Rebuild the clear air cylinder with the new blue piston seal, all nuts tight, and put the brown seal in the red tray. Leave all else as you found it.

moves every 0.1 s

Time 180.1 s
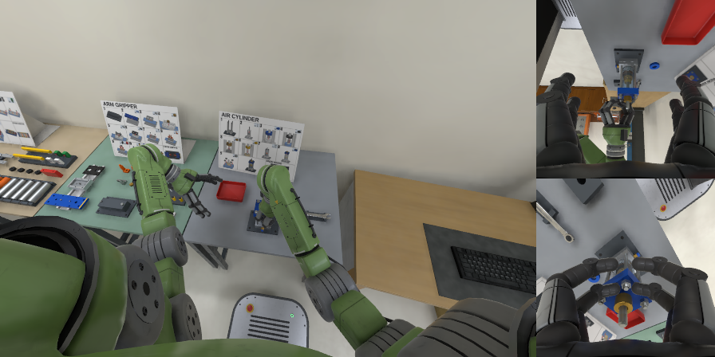C554 R505672330500600500424500435015t519485630i518515630m482515631r482485630e538630263 L447659345564576490515500599127t518574647i518426647m482426647r482574647e440614282

R495499495500543500500
R495500496499544500500
R494500497499544501500
R494499499500544501500
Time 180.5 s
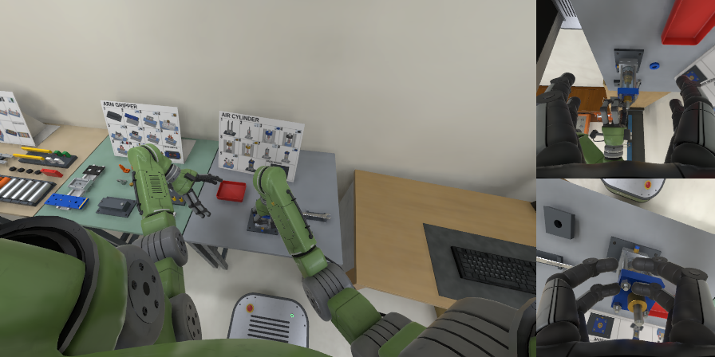C554 R502672329500600500400500492015t519485630i518515630m482515631r482485630e537632264 L447659345564576490515500599127t518574647i518426647m482426647r482574647e440614282

R496499499500534500500
R499499499500517500500
hold
hold
R501500498500500500500
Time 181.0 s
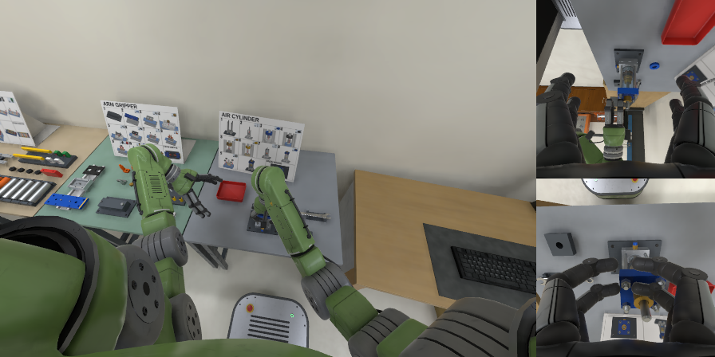C554 R501672329500600500401500515015t519485630i518515630m482515631r482485630e536633264 L447659345564576490515500599127t518574647i518426647m482426647r482574647e440614282

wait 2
Rt500505500i500495500m500495500r500505500
hold
Ri500495500m500495500r500505500
Rt500503500i500495500m500500499r500500501
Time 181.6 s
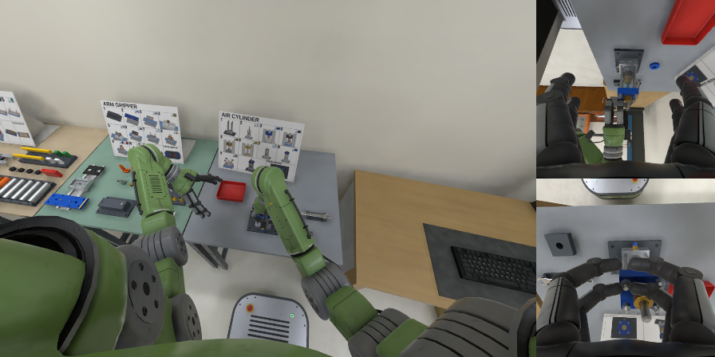C554 R501672329500600500401500515006t519489630i518511630m482512631r482488631e537633264 L447659345564576490515500599127t518574647i518426647m482426647r482574647e440614282

R501500499t500503500i500495500m500500499r500500499
Rt500504500i500495500r500500499
Rt500504500i500496500
Rt500504500
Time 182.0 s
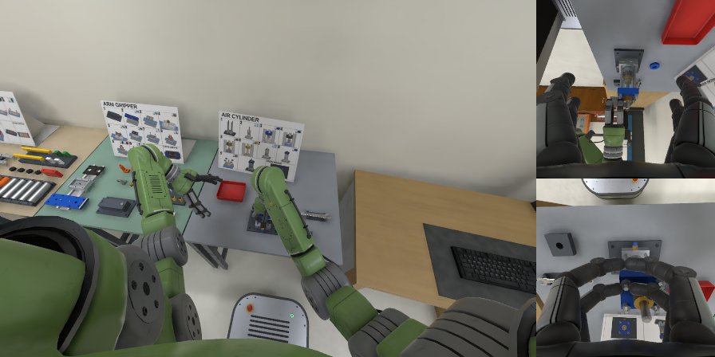C554 R501672329500600500401500515000t519493631i518506631m482512630r482488630e536633264 L447659345564576490515500599127t518574647i518426647m482426647r482574647e440614282

Rt500502498i500495497m500495498r500505498
Ri500495496
Rt500502497i500493496m500494498r500506498
Rt500503498m500493497r500507497
R502499499500491500500t500504498i500493497m500492497r500508497
R505500499500474500500i500493496m500491496r500509496
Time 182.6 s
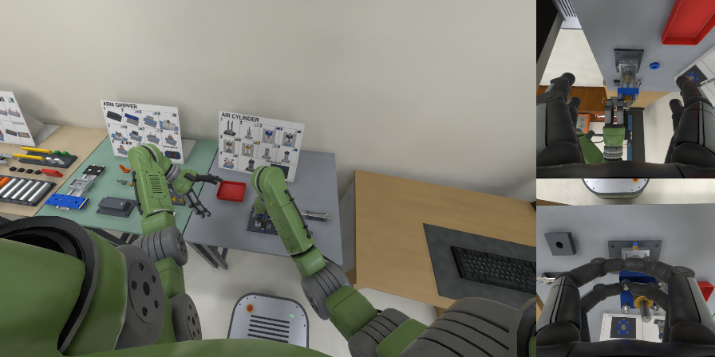C554 R501672329500600500401500511000t519493630i518505630m482512631r482488631e537633264 L447659345564576490515500599127t518574647i518426647m482426647r482574647e440614282

R507500500500461500500t500505497i500492495m500491495
R508500501500457500500i500491495m500490495r500510495
R507500502500456500500t500506496i500491494m500489494r500511494
R507500503500456500500i500490494m500488494r500512494
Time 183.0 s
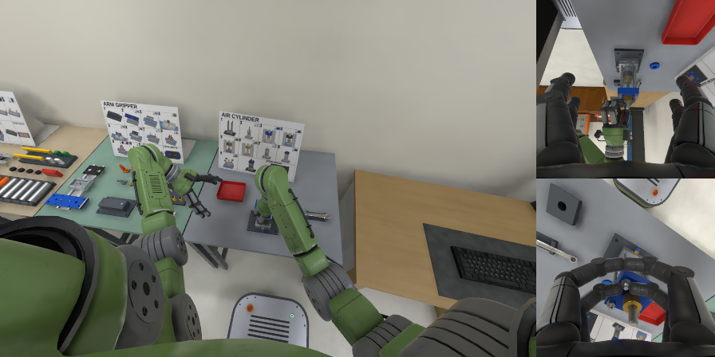C554 R504672330500600500411500454000t519493630i518504630m482512631r482488631e538631264 L447659346564576490515500599127t518574647i518426647m482426647r482574647e440614282

R506500504501456500500t500507496i500489493m500487493r500513493
R505500504501456500500t500507495m500487492r500513492
R504500505500456500500t500508495i500488492m500486492r500514492
R503500506500456500500i500487491m500485491r500515491
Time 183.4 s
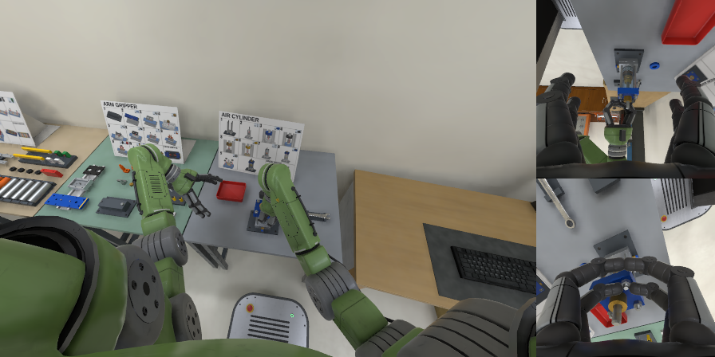C554 R506672332499600500456500410000t519493630i518504630m482512631r482488631e538629265 L447659346564576490515500599127t518574647i518426647m482426647r482574647e440614282

R502500504501466500500t500509495i500486491m500484491r500516491
R502500502501483500500t500509494i500486490m500483490r500516490e500495500
Rt500510494i500485490r500517490
Rt500510493i500485489m500482489r500518489
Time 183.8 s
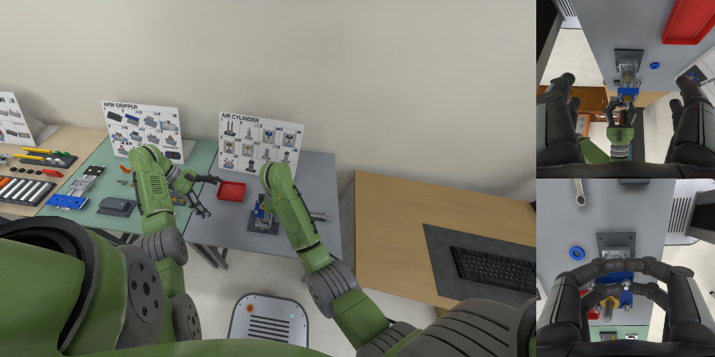C554 R506673333499600500485500401000t519494630i518504630m482512631r482489631e539628265 L447660346564576490515500599127t518574647i518426647m482426647r482574647e440614282

R501500499i500484489m500481488r500518488
Rt500509494i500486490m500483489r500517489
Rt500502497i500496495m500491494r500509494
Rt500494500i500507500m500500499r500499499
Rt500491501i500511501m500503500r500496500
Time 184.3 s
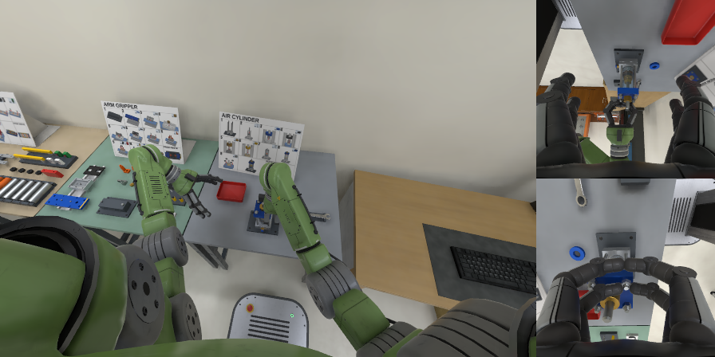C554 R506673333499600500485500401000t519491629i518507629m482512630r482488630e539628265 L447660345564576490515500599127t518574647i518426647m482426647r482574647e440614282

Rm500504500r500495500
hold
Rm500502500r500498500
hold
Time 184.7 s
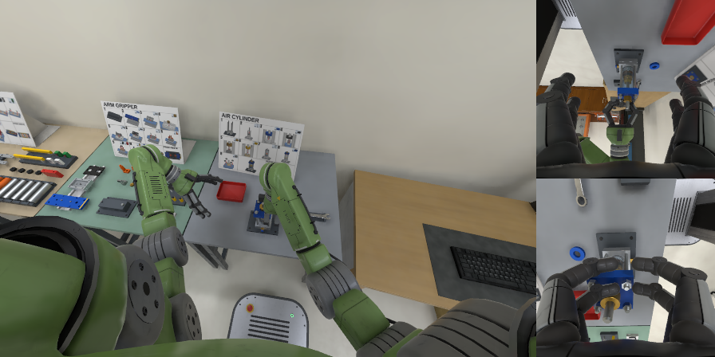C554 R506673333499600500485500401014t519485631i518515631m482516631r482484630e539628265 L447660345564576490515500599127t518574647i518426647m482426647r482574647e440614282

R500499497500509500500
R499499495500525500500
R498499493500538500500
R497499493500543500500
